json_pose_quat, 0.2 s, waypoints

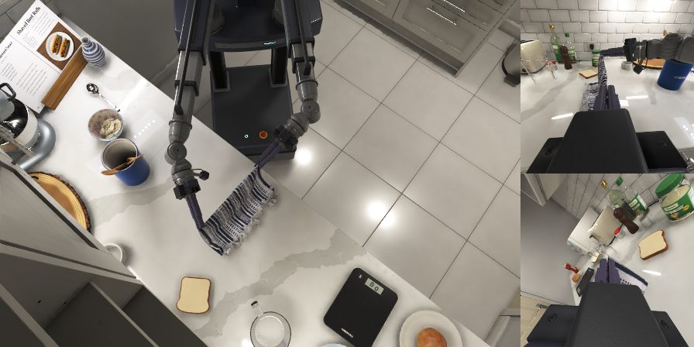R 893 -215 186, 95 26 -18, 1 -59 -81, 2. L 707 -12 186, 62 -76 -19, -76 -65 10, 4. Camera 1161 -50 1343, -34 3 -94, 9 100 0
{"right": {"position": [0.893, -0.215, 0.186], "rotation": [0.370, -0.724, 0.261, -0.520], "gripper": 0.002}, "left": {"position": [0.707, -0.012, 0.186], "rotation": [0.302, 0.712, -0.294, 0.562], "gripper": 0.004}}

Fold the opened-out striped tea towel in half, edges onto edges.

{"right": {"position": [0.870, -0.237, 0.156], "rotation": [0.295, -0.762, 0.277, -0.506], "gripper": 0.004}, "left": {"position": [0.684, -0.035, 0.157], "rotation": [0.267, 0.749, -0.308, 0.522], "gripper": 0.005}}
